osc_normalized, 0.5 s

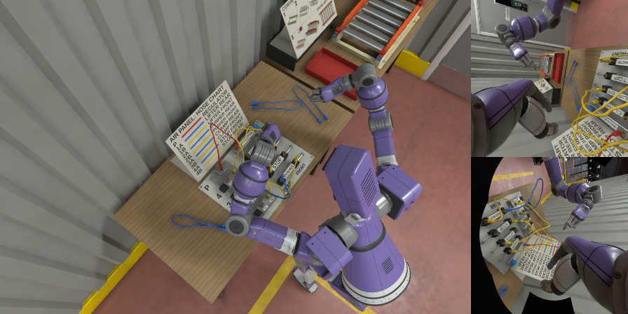R 559 -225 1193, 71 7 -70, -10 99 0, 13, tips 15 27 124, 15 67 125, 6 43 74, -10 40 66. L 559 73 1193, 72 -3 -69, 4 100 0, 14, tips 15 -26 124, 15 -67 126, 7 -43 74, -10 -40 66. Base. Camera 84 544 2370, 35 -25 -90, -62 -79 -2

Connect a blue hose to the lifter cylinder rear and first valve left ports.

[0.000, 0.000, 0.000, 0.000, 0.000, 0.000, 0.72, 0.000, 0.000, 0.000, 0.000, 0.000, 0.000, 0.000, 0.000, 0.000, 0.000, 0.000, 0.000, 0.000, 0.000, 0.000, 0.000, 0.000, 0.000, 0.71, 0.000, 0.000, 0.000, 0.000, 0.000, 0.000, 0.000, 0.000, 0.000, 0.000, 0.000, 0.000, 0.002, -0.186, 0.066]
